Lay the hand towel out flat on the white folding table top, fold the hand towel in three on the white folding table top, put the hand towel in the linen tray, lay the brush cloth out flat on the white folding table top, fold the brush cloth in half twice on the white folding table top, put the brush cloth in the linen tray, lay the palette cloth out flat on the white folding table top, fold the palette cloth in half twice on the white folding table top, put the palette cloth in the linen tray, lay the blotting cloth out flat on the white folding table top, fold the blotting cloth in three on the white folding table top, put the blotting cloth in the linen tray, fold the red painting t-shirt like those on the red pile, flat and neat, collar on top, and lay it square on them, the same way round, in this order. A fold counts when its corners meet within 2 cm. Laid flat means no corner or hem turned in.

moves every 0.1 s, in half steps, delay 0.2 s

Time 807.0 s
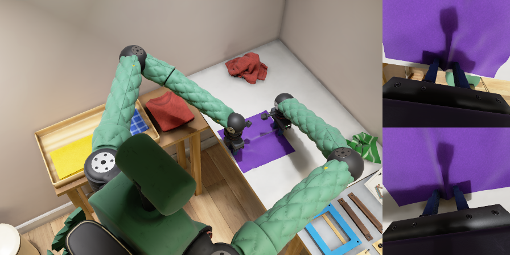C555 R590906524500600500459500591033e615796411 L535906498500600499541499409032e429799543

R499502498
R499502498500500500494 L499502498500500500494
hold
hold
hold
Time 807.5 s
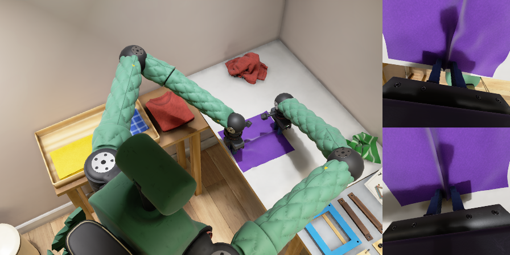C555 R590906524500600500459500591022e615796411 L535906498500600499541499409022e429799543

R501504496500500500495 L499502498500500500494
hold
R501502496
L499504496
R501502496500500500494 L499504496500500500495
L499502496
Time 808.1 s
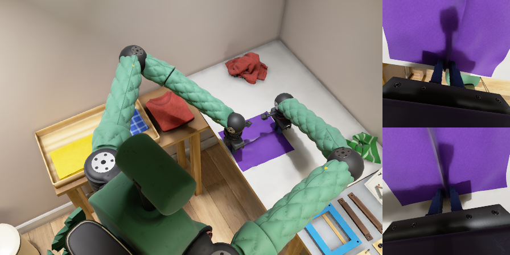C555 R590906524500600500459500591017e615796411 L535906498501600499541499409016e429799543

hold
R499504498
R499504496500500500497 L499502498500500500496
R501502496500500500497
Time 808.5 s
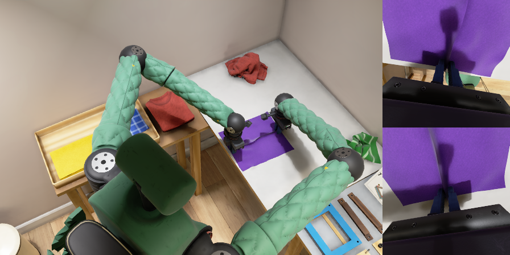C555 R590906524500600500459500591011e615796411 L535906498501600499542499409011e429799543

L499504498
hold
R501504496500500500495 L499502498500500500495
hold
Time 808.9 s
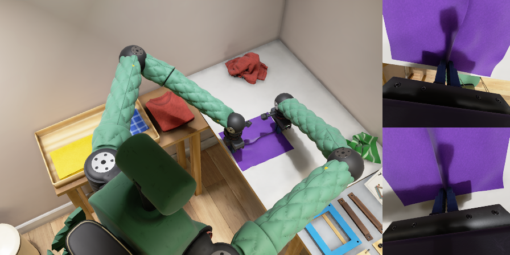C555 R590906524500600500459500591006e615796411 L535906498501600499541499409006e429799543

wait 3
L499504496
hold
hold
R500482500500498500500 L497484497501498502500
R499462502 L495464497
R497448505499498498500 L494448500500498500500
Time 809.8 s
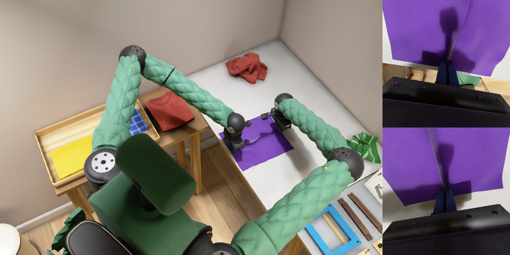C555 R590906524500600500459500591002e615796411 L535906498501600499542499409002e429799543

R493448504499498498500 L490448503500498500500
R490450507500496500500e486490517 L491452505e496492501
R490452509e486498517 L491452505500498500500e492480500
R489454512e484494517 L490454507
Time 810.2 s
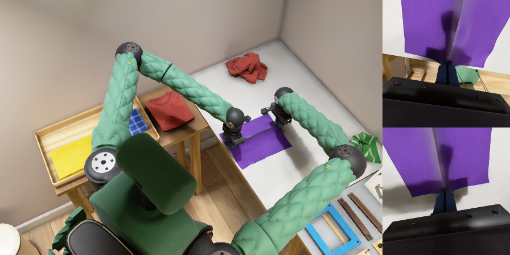C555 R589897525501600499457501590002e615792411 L533897498500600499543499410002e425795543

R487454512 L488454510501498502500
R485454513500498500500 L486458508501498502500
R483458512 L486456508
R481458514500498500500e480494523 L484458509500498500500
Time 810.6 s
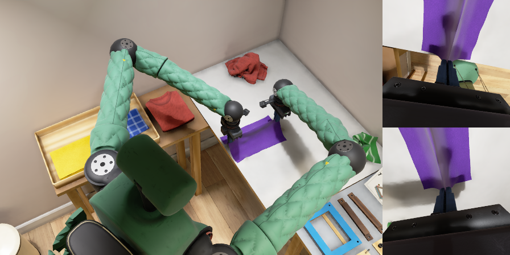C555 R586888528500600499456501590002e614786412 L531888501500600499544499410002e421790543

R479456515 L481460512
R477460513500498500500 L477462513500498500500
R471466513 L471466513
R468468512 L468468512500498500500
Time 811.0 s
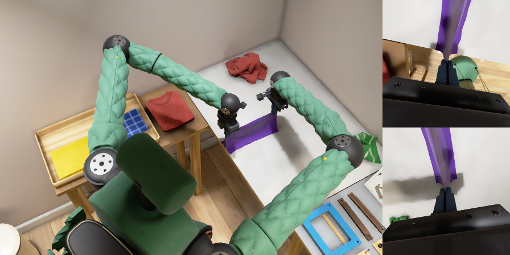C555 R582879532500600499455501589002e612782414 L527879503500600499545499411002e415786543

R468472512 L469472509
R481482506 L480482504
Re486508515
L501498496
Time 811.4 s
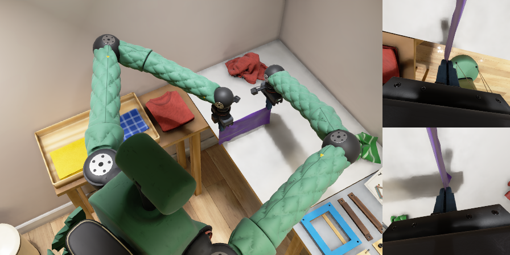C555 R577874535500600499454501589002e609780417 L522874506500600499546499411002e406784542

hold
hold
hold
R497496497 L497498497
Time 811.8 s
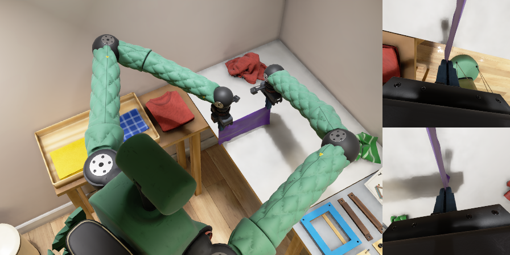C555 R576873535500600499454501589002e608779418 L521873506500600499546499411002e405784542

L496496495
hold
hold
hold
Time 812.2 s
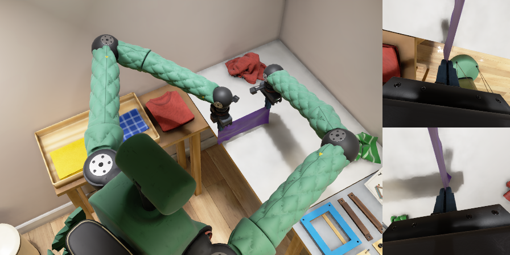C555 R575873535500600499454501589002e608778418 L520873506500600499546499411002e404784542

L499498498
hold
hold
hold
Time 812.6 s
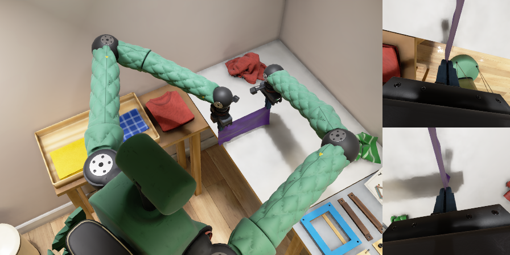C555 R576873535500600499454501589002e608779418 L520873506500600499546499411002e404784542

hold
hold
hold
hold
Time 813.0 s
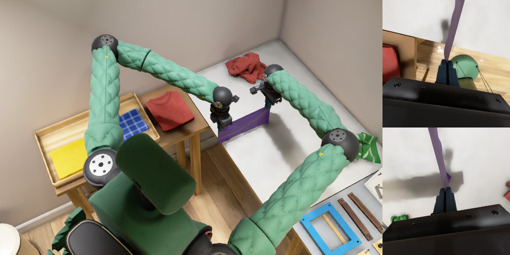C555 R576873535500600499454501589002e608779418 L520873506500600499546499411002e404784542

hold
hold
R504502486502498499500 L506502484502500501500
R509510474504498501500 L513510473505500503500
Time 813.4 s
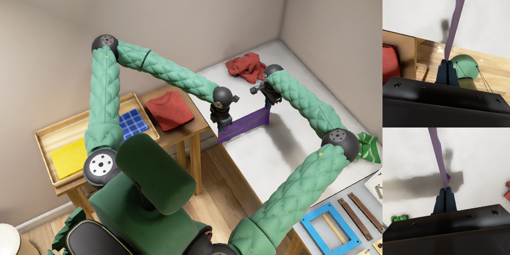C555 R576873535500600499454501589002e608779418 L520873506500600499546499411002e404784542

R515512468505500503500 L517514468505500503500
R517512468507500504500 L516512470507500504500e549502504
R512512471507500504500 L512512471507500504500
R510512472510500505500 L512510471509500503500
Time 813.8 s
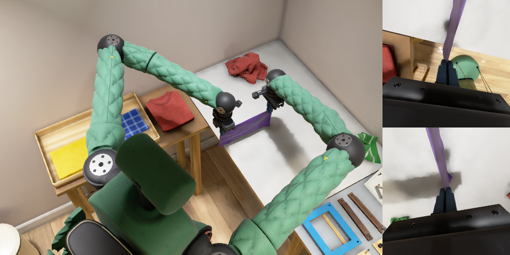C555 R578876531499600502454498589002e612779414 L523876501499600502546502411002e410784543

R510514472510500505500 L510512472510500505500
R513512473510500505500 L512512471512500505500
R513514473512500507500e523526472 L514514471512500507500
R513514473513500509500 L513514473512500507500
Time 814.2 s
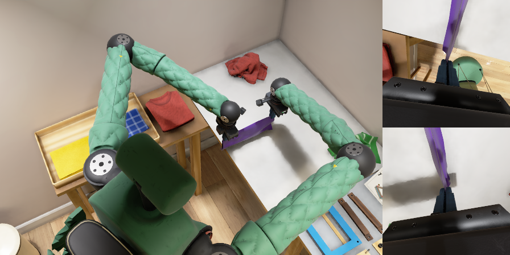C555 R580879525496600509454490588002e618781406 L526879496495599509546510412002e420784543

R513514473515500508500 L513514475515500508500
R511516476515500508500 L511514476515500508500
R510518476515500508500 L510516478515500508500e569502492
R510520476515500508500 L510520478515500508500
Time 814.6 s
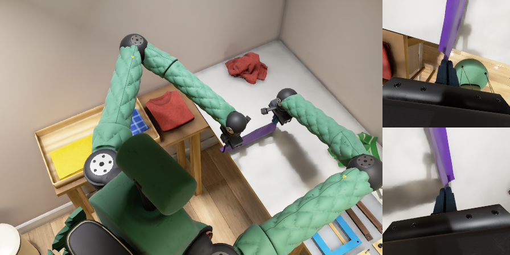C555 R583883520491598518455479587002e625784397 L529883491490598519545521413002e432784542

R510518476515500508500 L510522478515500508500
R510518478515500508500 L512522478514500506500
R510520478515500508500 L511520480514500506500
R510520478514500506500e514536471 L509520481515500508500
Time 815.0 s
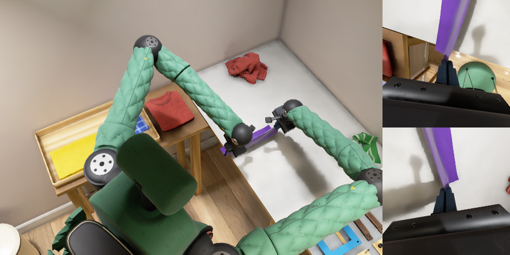C555 R585887516485595529456468584002e630789388 L531888487485595529544533416002e446784540

R511520480514500506500 L509522481515500508500
R509522481512500507500 L508524479514500506500
R507524481512500507500 L508522477512500507500
R507522481512500507500 L508522479512500507500
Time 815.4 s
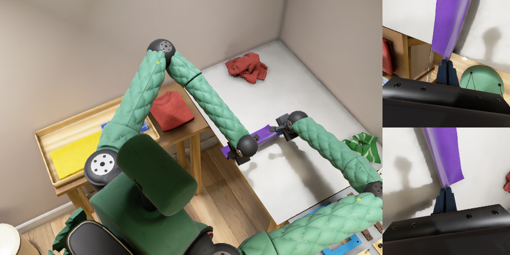C555 R588892512480590538458457580002e634794379 L533893483480590539542544420002e459787537

R506524477513500509500 L507522481512500507500
R506522479514500506500 L507522481512500507500
R506522479514500506500e506538473 L506522479512500507500
R509520481512500507500 L509520481512500505500
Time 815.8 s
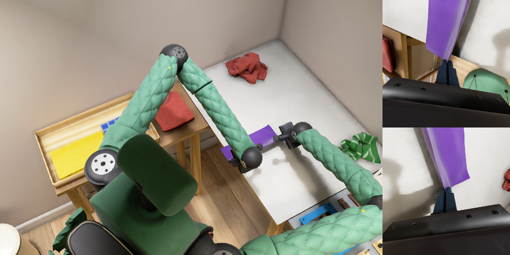C555 R590898508475585546461448576002e637801371 L535898479475585547539553425002e471790533

R507522481510500505500 L507520481510500505500
R506520479507500504500 L507518481507500504500
R502510487505500503500 L503510489505500503500
L499502496
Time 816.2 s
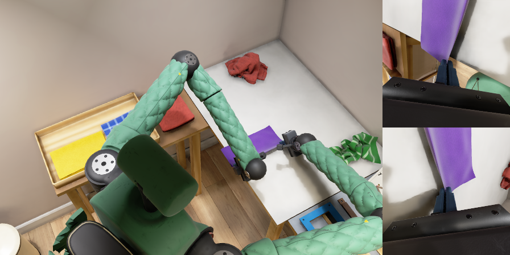C555 R592903503472580553463440571002e639807363 L537903475472580553537560429002e482794528

hold
hold
hold
hold
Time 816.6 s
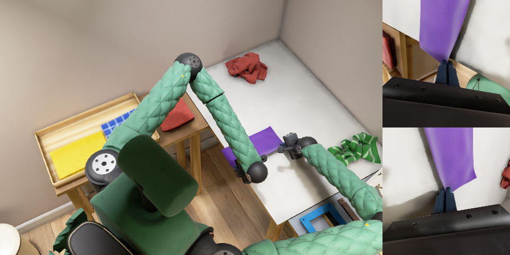C555 R592904502471579554464439570002e640809361 L537904474471579554537561430002e484795527

R498498501
R496498501 L498498501
hold
hold
